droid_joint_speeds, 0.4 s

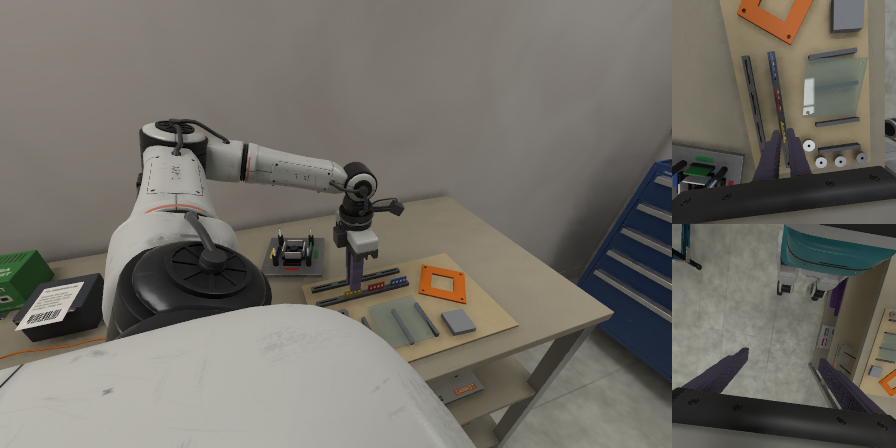R joints 125 30 -89 100 -56 102 -106, 371 -104 1206, 0 0 -100, 0 100 0, 128. L joints 63 101 -78 108 -90 75 6, 307 529 913, 0 0 -100, -4 -100 0, 14. Torso joints 404. Base. Head 70 33. Camera 101 84 1394, 29 79 -54, 94 -34 0

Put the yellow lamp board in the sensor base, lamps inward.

[0.00, 0.00, 0.00, 0.00, 0.00, 0.00, 0.00, 0.00, -0.04, -0.03, -0.05, -0.04, -0.02, -0.09, -0.01, 0.89, 0.000, 0.000, 0.000, 0.000, 0.00, 0.00]
